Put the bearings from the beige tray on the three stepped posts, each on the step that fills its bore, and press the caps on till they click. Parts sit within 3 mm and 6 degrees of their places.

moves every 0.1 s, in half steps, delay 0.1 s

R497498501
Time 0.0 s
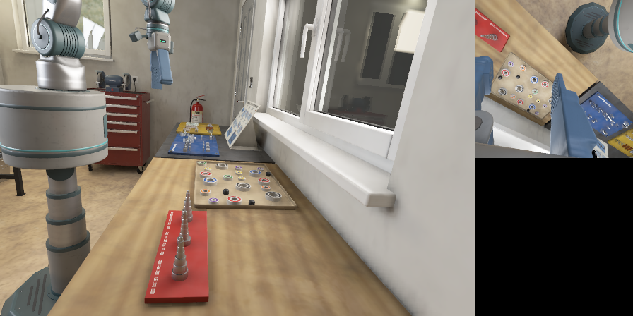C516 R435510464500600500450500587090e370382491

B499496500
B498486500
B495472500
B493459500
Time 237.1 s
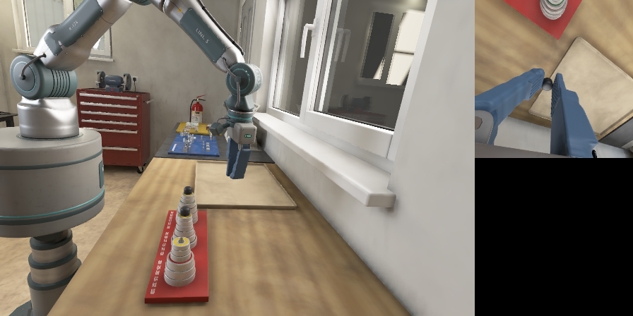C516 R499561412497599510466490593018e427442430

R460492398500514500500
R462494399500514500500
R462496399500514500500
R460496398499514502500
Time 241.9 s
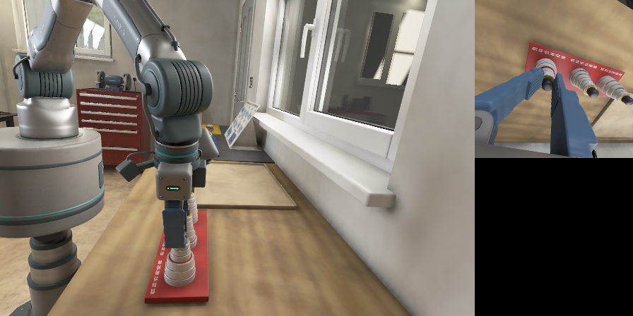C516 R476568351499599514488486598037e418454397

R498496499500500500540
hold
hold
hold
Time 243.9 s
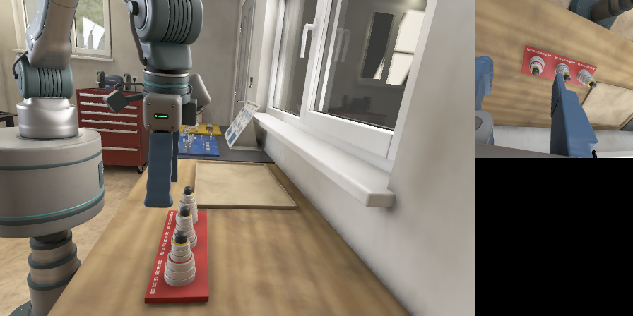C516 R470545356498599515488485598090e409440405

hold
hold
hold
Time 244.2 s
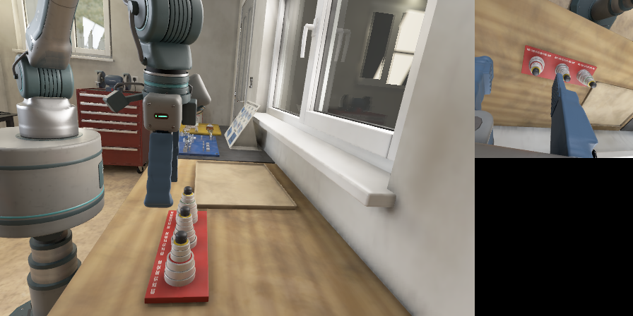C516 R470545356498599515488485598090e409440405

hold
R497496501
done
